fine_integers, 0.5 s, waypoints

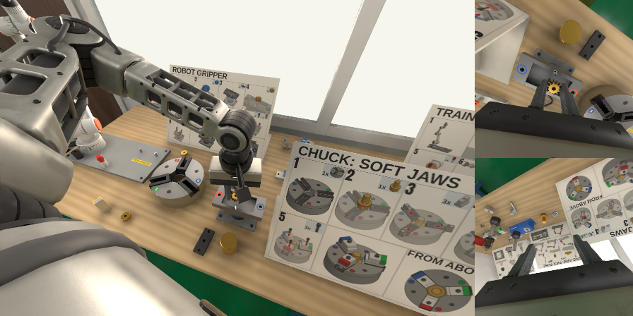R 279 -410 332, 57 0 -82, 0 100 0, 74. L 331 163 98, -1 0 -100, -41 91 1, 26. Base. Head 29 46. Camera 111 38 498, 61 34 -72, 48 -88 0
27908,-41004,33220,9,25356,-1,7385,33080,16350,9809,6627,-30610,-103,2569,0,0,0,5006,7976

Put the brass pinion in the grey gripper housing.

27883,-40975,33183,1,25358,3,7385,33526,15511,9498,6632,-30660,21,35,-13,2,0,5007,7978
